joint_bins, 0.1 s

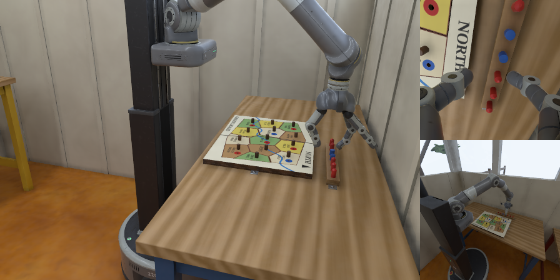R joints 33 60 13 73 -30 57 -41, 661 -285 89, -1 1 -100, 99 16 -1, 47, tips 0 -36 176, 30 125 157, 0 34 178, -30 125 157. Torso joints 916. Base. Camera 586 -1352 517, -27 88 -39, 96 29 1

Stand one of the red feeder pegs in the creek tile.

128 133 128 120 128 133 127 80 128 128 128 128 128 128 128 128 128 128 128 128 128 128 128 128
